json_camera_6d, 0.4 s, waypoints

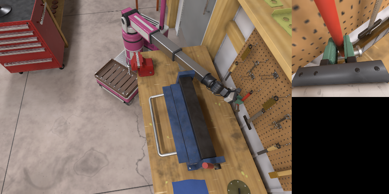R 633 26 1196, 87 49 6, -42 79 -44, 17. Camera 1168, -1 -49 -87
{"arm": {"position": [0.633, 0.026, 1.196], "rotation": [0.262, -0.359, -0.896, -0.419, 0.794, -0.440], "gripper": 0.017}}

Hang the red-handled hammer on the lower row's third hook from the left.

{"arm": {"position": [0.634, 0.029, 1.200], "rotation": [0.262, -0.363, -0.894, -0.412, 0.796, -0.443], "gripper": 0.000}}
